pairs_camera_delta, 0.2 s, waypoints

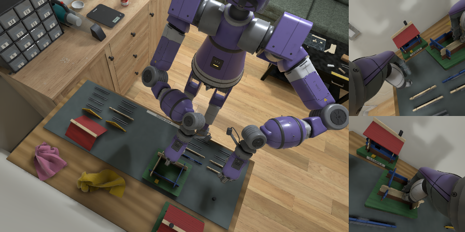R -5 194 889, -15 51 85, -60 64 -49, 3, tips 14 36 125, 23 51 126, 6 56 125, -10 43 56. L 204 239 856, -11 46 88, 44 -77 46, 14, tips 15 -32 124, 24 -61 125, 6 -62 125, -10 -41 66. Base. Camera 970, 11 -46 -88

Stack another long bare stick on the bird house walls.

R: position x=+0 y=-6 z=-7 grip=+7 thumb thumb_x=+1 thumb_y=-4 thumb_z=+0 index index_x=+0 index_y=+8 index_z=+0 middle middle_x=+0 middle_y=+5 middle_z=+0 ring ring_x=+0 ring_y=+0 ring_z=+1 | L: position x=+0 y=+0 z=+0 grip=-1 thumb thumb_x=+0 thumb_y=+0 thumb_z=+1 index index_x=+0 index_y=+0 index_z=+0 middle middle_x=+0 middle_y=+1 middle_z=+0 ring ring_x=+0 ring_y=+0 ring_z=+0
